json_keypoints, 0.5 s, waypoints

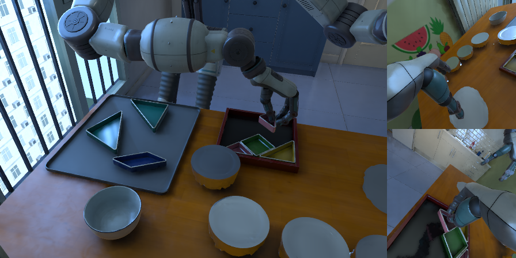R 335 442 95, -2 8 -100, -12 99 8, 0, tips 22 50 152, 30 68 154, 6 69 153. L 420 765 229, 0 0 -100, -98 18 0, 119, tips 21 13 152, 30 -130 154, 6 -130 154. Camera 1086 469 596, -74 -29 -62, -38 93 2
{"right": {"points": [336.9, 432.8, 214.3, 336.2, 432.0, 93.9, 333.7, 451.8, 95.4], "thumb": [21.7, 49.9, 152.4], "index": [30.2, 67.7, 154.2], "middle": [6.5, 68.9, 153.5]}, "left": {"points": [420.3, 764.2, 348.9, 351.7, 776.8, 229.1, 488.5, 752.3, 228.8], "thumb": [21.4, 13.5, 151.9], "index": [29.9, -129.6, 153.6], "middle": [5.8, -130.1, 154.5]}}

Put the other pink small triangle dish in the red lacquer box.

{"right": {"points": [334.8, 446.3, 186.2, 334.6, 446.5, 65.8, 332.1, 466.2, 67.5], "thumb": [23.4, 65.3, 147.0], "index": [29.6, 57.8, 150.6], "middle": [6.3, 64.5, 151.7]}, "left": {"points": [419.1, 763.3, 348.8, 350.9, 776.6, 228.7, 487.6, 751.4, 228.8]}}
